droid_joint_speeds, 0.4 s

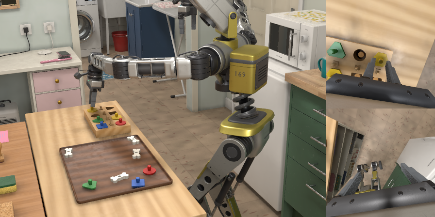R joints 125 57 -90 100 116 -115 49, 378 -278 346, 0 0 -100, 0 -100 0, 110. L joints 86 24 -92 55 -101 84 84, 608 223 75, 11 14 -98, 79 -61 0, 29. Torso joints 369. Base. Camera -745 1698 800, 51 -78 -36, -84 -54 -3

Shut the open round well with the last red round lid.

[0.01, -0.01, 0.00, -0.02, 0.00, -0.01, 0.00, 0.00, 0.06, 0.70, -0.04, 0.95, 0.16, 0.05, 0.24, 0.74, -0.005, 0.000, 0.000, 0.000]
